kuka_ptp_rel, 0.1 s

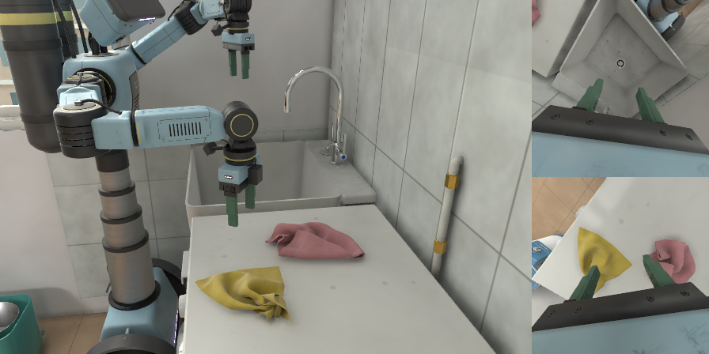R joints 91 81 -90 87 -90 91 -144, 399 -550 994, 0 0 -100, 49 87 0, 77. L joints 123 0 -98 66 -56 96 -87, 437 -46 1213, 0 0 -100, -47 88 0, 59. Torso joints 299. Camera 351 -1358 1427, 12 91 -40, 99 -13 -1

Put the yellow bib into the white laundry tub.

R: PTP_REL {A1 -1.14, A2 0.07, A3 -0.14, A4 -3.24, A5 0.06, A6 -1.79, A7 0.44}
R: GRIP(72.9)
L: PTP_REL {A1 0.66, A2 -1.19, A3 -0.24, A4 -2.84, A5 0.70, A6 1.22, A7 2.72}
L: GRIP(51.4)
